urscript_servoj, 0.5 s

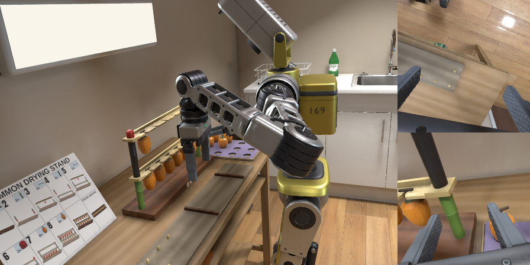R joints 35 88 -90 101 -85 -41 -14, 427 -451 929, 96 11 -24, 11 -99 0, 62. L joints 106 107 -78 134 -74 113 -151, 220 400 1132, 0 0 -100, 0 100 0, 110. Torso joints 485. Base. Camera -46 1175 1489, 30 -90 -31, -95 -29 -9
servoj([0.6031, 1.5429, -1.5739, 1.7691, -1.4806, -0.7234, -0.2477]) # right
rq_move(112) # right
servoj([1.8537, 1.8755, -1.3618, 2.3369, -1.2859, 1.9704, -2.6311]) # left
rq_move(0) # left
set_torso([0.485])
set_base([0.000, 0.000, 0.0000])

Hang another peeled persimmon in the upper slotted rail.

servoj([0.5399, 1.4578, -1.6062, 1.2568, -1.9435, -0.8912, 0.3608]) # right
servoj([1.8535, 1.8761, -1.3623, 2.3365, -1.2867, 1.9702, -2.6322]) # left
set_base([0.000, 0.000, -0.0003])
